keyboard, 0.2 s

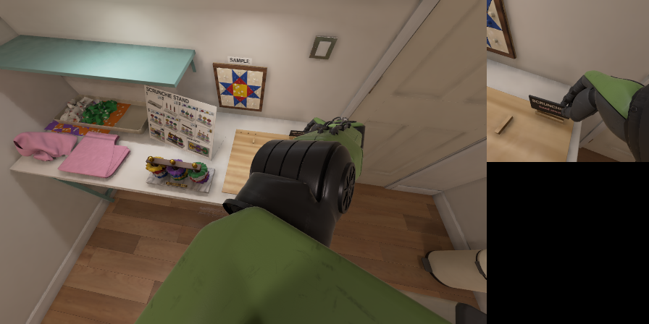R 355 705 601, -37 92 11, 17 -5 98, 0, tips 15 39 124, 23 52 126, 6 53 125, -10 42 56. Base. Head -58 60. Camera 1550, 0 87 50, 100 0 0

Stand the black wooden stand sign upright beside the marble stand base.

> r6 ring -1 1 -1
